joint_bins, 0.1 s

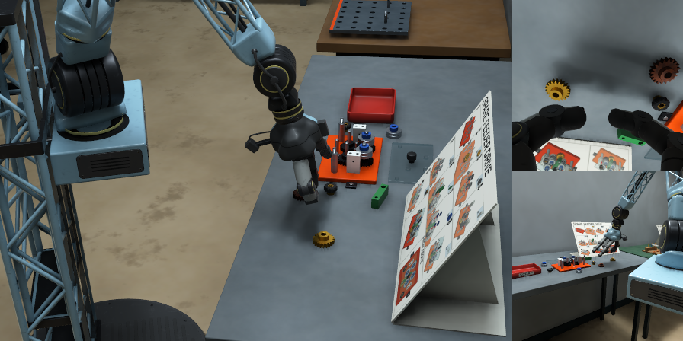R joints 70 21 39 132 -25 19 -87, 504 -283 77, 25 -6 -97, 24 97 0, 25, tips 0 -25 158, 30 125 156, 0 23 161, -30 125 157. Torso joints 471. Camera 207 -1664 949, 11 86 -50, 99 -15 -5

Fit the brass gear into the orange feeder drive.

131 133 126 122 126 130 124 41 128 128 128 128 128 128 128 128 128 128 128 128 128
